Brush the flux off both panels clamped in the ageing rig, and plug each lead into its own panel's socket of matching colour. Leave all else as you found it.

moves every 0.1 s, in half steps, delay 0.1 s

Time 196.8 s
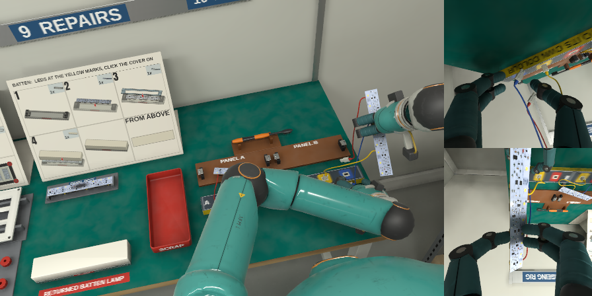C550 R567665397488579561403504476016t500481629i512514631m488515631e649617359 L562716394492559580408464517040t500529645i512471647m488471647e496663359

hold
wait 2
L500500502
hold
L500502502
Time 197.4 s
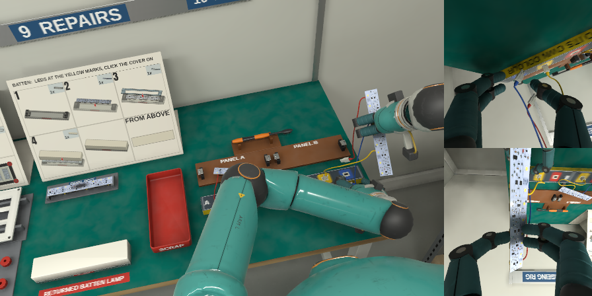C550 R567665397488579561403504476016t500481629i512514631m488515631e649617359 L562717394492559580408464517040t500529645i512471647m488471647e496663359

hold
hold
hold
Lt500496502i500504501
Lt500489498i500509498
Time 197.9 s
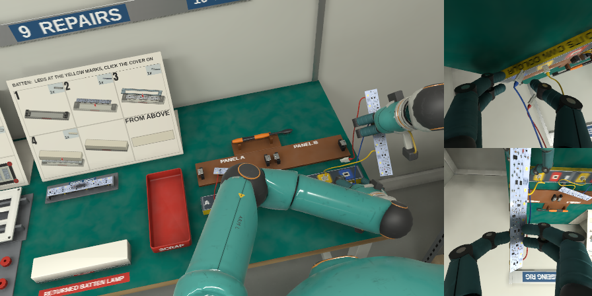C550 R567665397488579561403504476016t500481629i512514631m488515631e649617359 L562717394492559580408464517040t500529645i512471647m488471647e496663359

Lt500488498i500509498
Lt500487497i500509498
Lt500490497i500509497
Lt500490497i500509497
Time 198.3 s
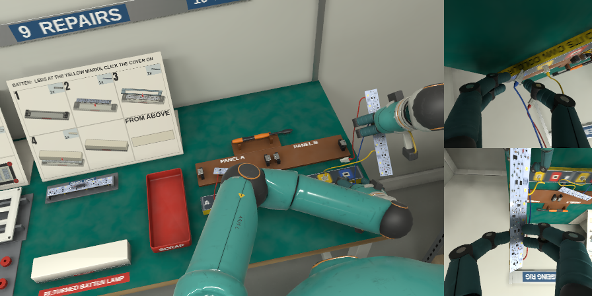C550 R567665397488579561403504476016t500481629i512514631m488515631e649617359 L562717394492559580408464517022t500516643i512481645m488471647e496663359

Lt500491497i500509497
Lt500491498i500509496
Li500509496
Lt500493499
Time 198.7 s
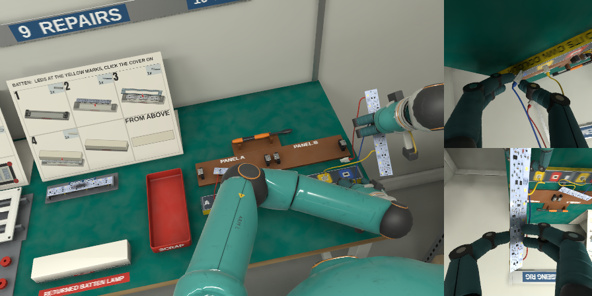C550 R567665397488579561403504476016t500481629i512514631m488515631e649617359 L562717394492559580408464517012t500508642i512487643m488471647e496663359

Lt500493499
Lt500492498
hold
hold
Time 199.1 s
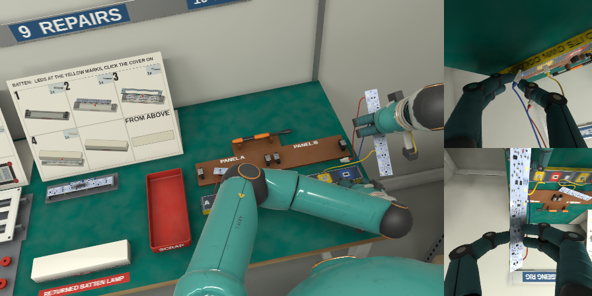C550 R567665397488579561403504476016t500481629i512514631m488515631e649617359 L562717394492559580408464517011t500507643i512487643m488471647e496663359

hold
R497502506498498500500 L500498502499494494500e500496500
R494502511496494497500 L499494506500488486500
R491504515493488495500 L498492510502482480500
R488506520489484492500 L498494510502476476500
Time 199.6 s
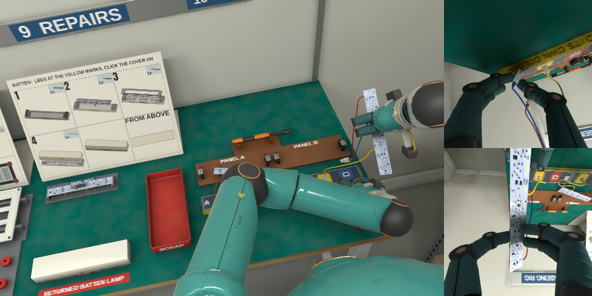C550 R566665398487579560404505474016t500481629i512514631m488515631e648617359 L562716395491560580406469513010t500506643i512486643m488471647e495663359

R485506530488482488500 L498492510503474474500
R480508535486478485500 L498492510503476474500
R479512539486476485500 L498494512502476476500
R478514541489476484500 L498494512504476476500
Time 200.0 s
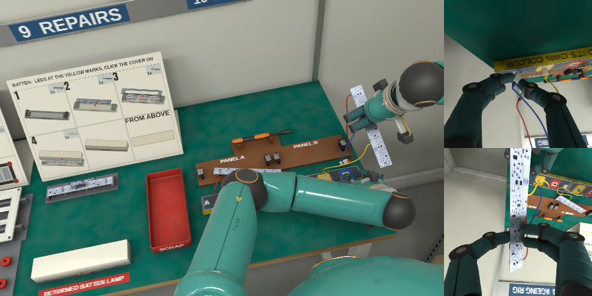C550 R563667404487586550409510459016t500481629i512514631m488515631e644618363 L562715397488561579401487495010t500506643i512486643m488471647e495667358

R478514543491476484500 L498494512505476474500
R476512544491476484500 L496494511503474474500
R479510539493480484500 L496496511503474474500
R484510532496482487500e464496518 L498496514503476474500
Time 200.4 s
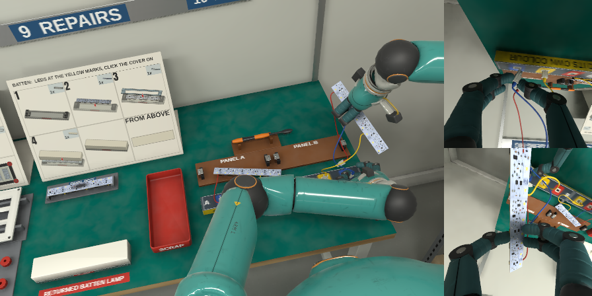C550 R558670413489591540420516442016t500481629i512514631m488515631e636620369 L561714400485562577403507475010t500506643i512486643m488471647e495671356

R488508524497486491500e476498512 L498496512503476474500
R491502517499492496500 L498498512503476474500
R496502509498496498500 L498498514503476474500
L498500512502476476500
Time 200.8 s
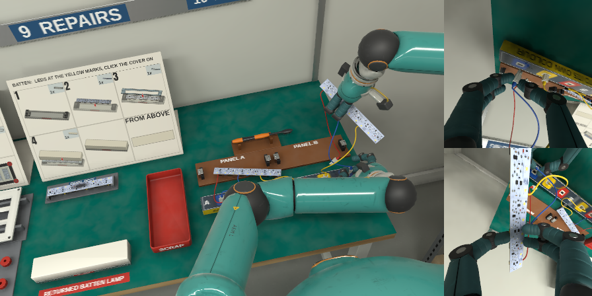C550 R555672419492593536428520434016t500481629i512514631m488515631e630620373 L560713403483564575413526458010t500506643i512486643m488471647e496674355

R500500500 L498498510503482482500
L499498508502488488500
L499500504501494492500
hold
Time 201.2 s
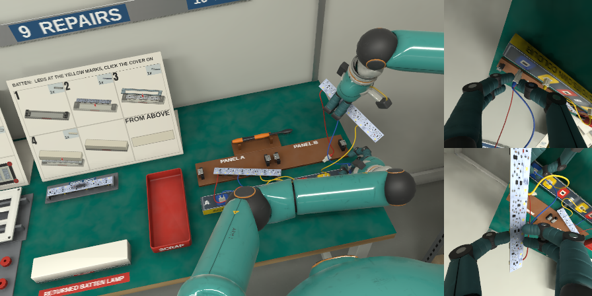C550 R555672419492593536428520433016t500481629i512514631m488515631e630620373 L560713405481565574425538447010t500506643i512486643m488471647e496676354

L500500500500500500500
hold
hold
hold
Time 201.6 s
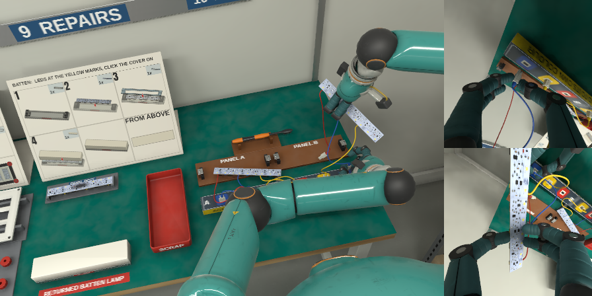C550 R555672419492593536428520433016t500481629i512514631m488515631e630620373 L560713405482565573426540446010t500506643i512486643m488471647e496677353

hold
hold
hold
hold
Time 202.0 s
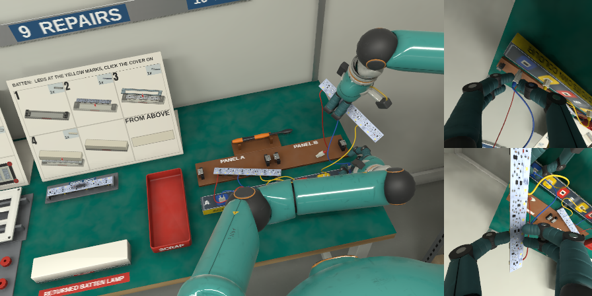C550 R555672419492593536428520433016t500481629i512514631m488515631e630620373 L560713405482565573426540446010t500506643i512486643m488471647e496677353

hold
hold
hold
hold
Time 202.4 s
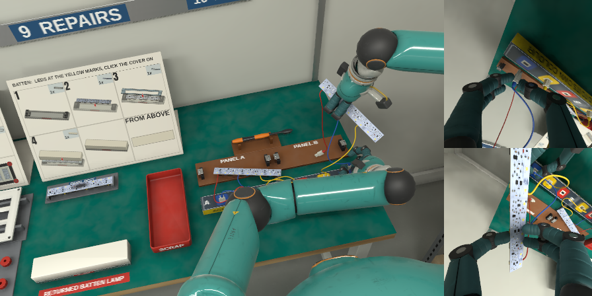C550 R555672419492593536428520433016t500481629i512514631m488515631e630620373 L560713405482565574426540446010t500506643i512486643m488471647e496677353

hold
hold
hold
hold
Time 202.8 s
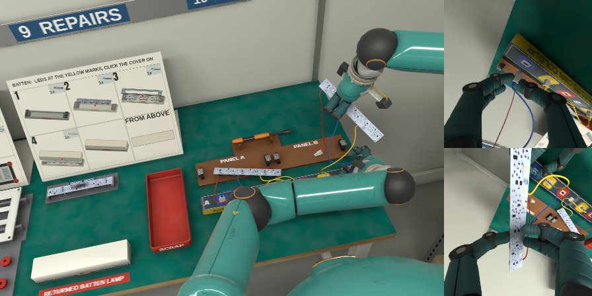C550 R555672419492593536428520433016t500481629i512514631m488515631e630620373 L560713405482565574426540446010t500506643i512486643m488471647e496677353

hold
hold
hold
hold
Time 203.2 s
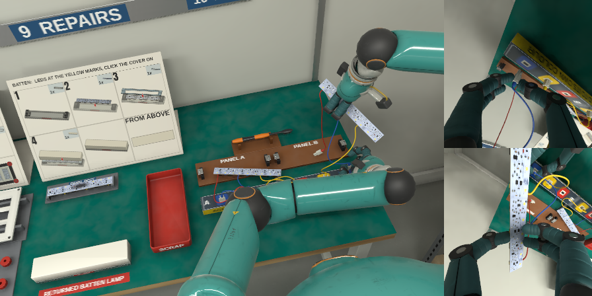C550 R555672419492593536428520433016t500481629i512514631m488515631e630620373 L560713405482565574426540446010t500506643i512486643m488471647e496677353

hold
hold
hold
L498510500499500504500
L496518497501502506500e502500502
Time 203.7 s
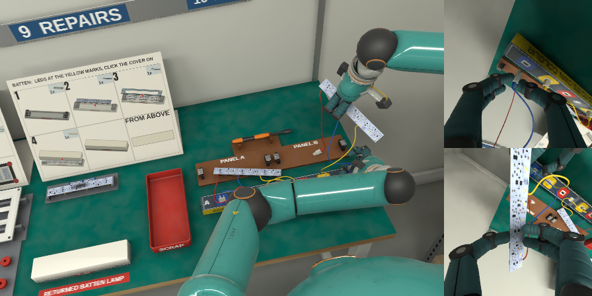C550 R555672419492593536428520433016t500481629i512514631m488515631e630620373 L560713405482565574426540446010t500506643i512486643m488471647e496677353

L498518498501502504500
L498512500
L500508500
L500508500
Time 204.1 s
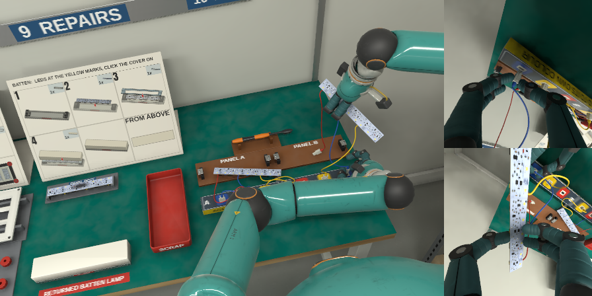C550 R555672419492593536428520433016t500481629i512514631m488515631e630620373 L559716405480564574424537447010t500506643i512486643m488471647e496677354

L500508500
L500508500
hold
hold
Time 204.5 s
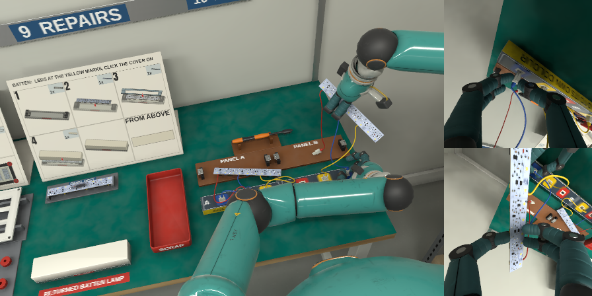C550 R555672419492593536428520433016t500481629i512514631m488515631e630620373 L559717405480564574424538447010t500506643i512486643m488471647e496678353

hold
L500506500
L500508500
L500510500
L500512500
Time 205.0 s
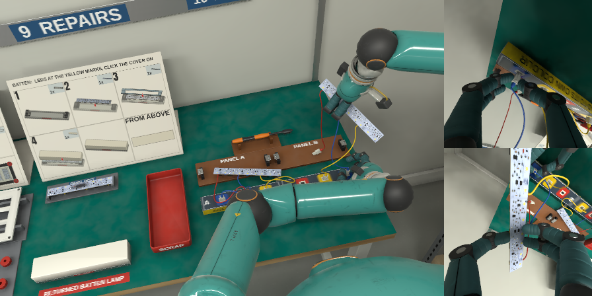C550 R555672419492593536428520433016t500481629i512514631m488515631e630620373 L559718405480564574424538447010t500506643i512486643m488471647e497678353

L498512500
L498512500
L500510500
hold
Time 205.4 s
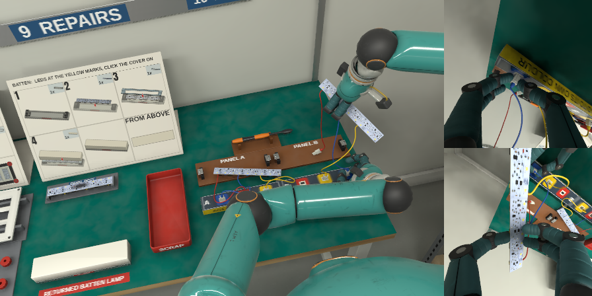C550 R555672419492593536428520433016t500481629i512514631m488515631e630620373 L559719405480564574424538447010t500505643i512485643m488471647e496679353

hold
L500504500t500497499i500506498
L500502500t500501500i500501500
L498500500t500502500i500499500m500498500
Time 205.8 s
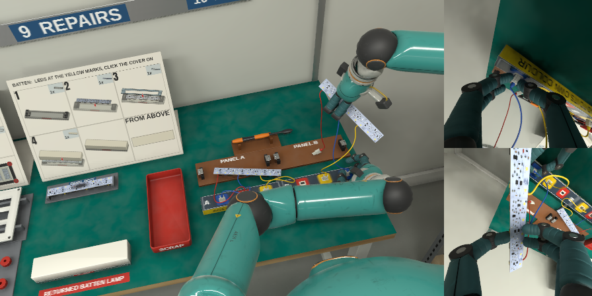C550 R555672419492593536428520433016t500481629i512514631m488515631e630620373 L559719405480564574424538447010t500505643i512485643m488471647e497679353

L498496500t500503500i500498500m500497500
L500494500t500504500i500497500m500495500
L500492498t500514501i500490501m500492500
R495498495502498498500 L504492491t500519502i500487502
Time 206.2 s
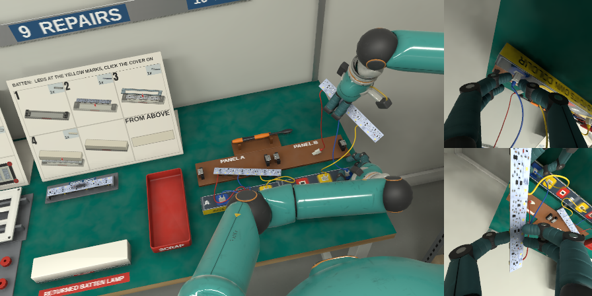C550 R555672419492593536428520433016t500481629i512514631m488515631e630620373 L559718405480564574424537447017t500509643i512482644m488468647e496679353

R489496492503496494500 L505492481t500517502i500490502m500498500
R484494487504494491500 L510488465t500511502i500496502m500502500
R479494482506492491500 L513488451t500506501m500505500
R478494474510490490500 L516486436m500507500
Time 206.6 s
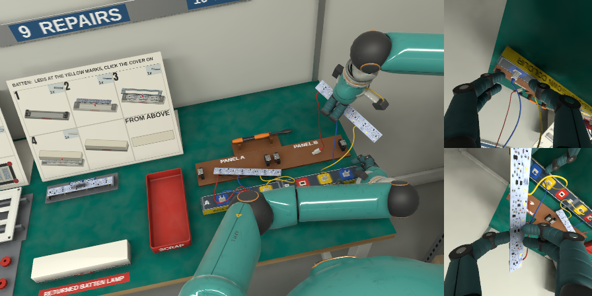C550 R552671417495592538432525431016t500481629i512514631m488515631e628619374 L561716399480564574424538447042t500527645i512471646m488465647e497679353

R477492468512490490500 L515486426500500502500e519504493
R474492461514490488500 L505488440500506510500e513494498
R476494455517490487500 L491492462498514520500e504476511
R478498451516490489500 L483496479497518528500e499458518
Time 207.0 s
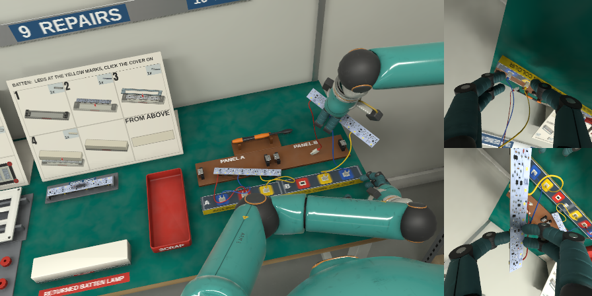C550 R547669409500588547440537430016t500481629i512514631m488515631e623616375 L563713385480563575420533450041t500529645i512472646m488471647e500679351

R487502449516494491500 L482498487497518530500e500452520
R495500448518500493500 L483498491497520530500e501454518
R503504450516504493500 L479500490497520530500e497462516
R508504453514508492500 L477496492499520530500e496464513
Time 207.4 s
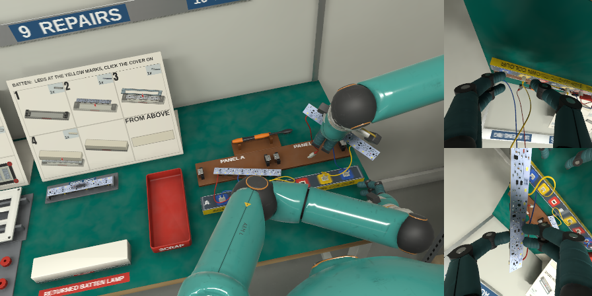C550 R545669398504581558445550434016t500481629i512514631m488515631e617613376 L559713382477560577408513463041t500529645i512472646m488471647e500670356

R514506456512512492500e465482502 L477498494499520530500e500456512
R515504462512514492500e464472496 L477500494497520530500e506442513
R516502468509516494500i500498498e463466491 L477498492497520530500e510432512
R514502476505516495500i500498499e469470490 L477498492497520530500e517430507
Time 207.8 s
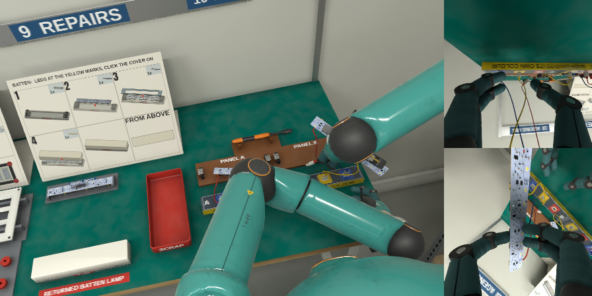C550 R548670389514575565442560444016t500481629i512514631m488515631e610609375 L553712381477555580403491478041t500529645i512472646m488471647e500659359

R513502482503514494500e475476491 L475496493496520532500e520428502
R511502486501510494500e479482492 L477498492496520532500e525430496
R508500491501508496500e485484493 L479500492497518528500e530434493
R505500497e492490497 L483500493498514522500e526452492
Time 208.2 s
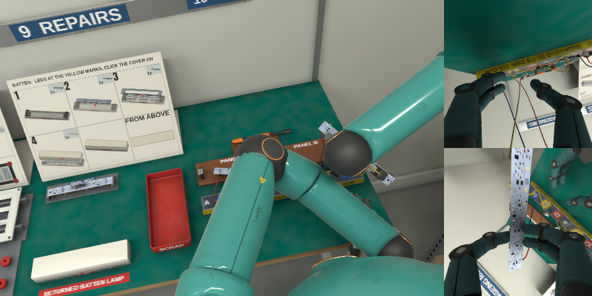C550 R551670386523572565440563451016t500481629i512514631m488514631e604603374 L548712379477551583406467494041t500529645i512472646m488471647e504644359

L487498496497510516500e515470495
R500500500 L494498499499504508500e507484497
hold
L500500500500500500500
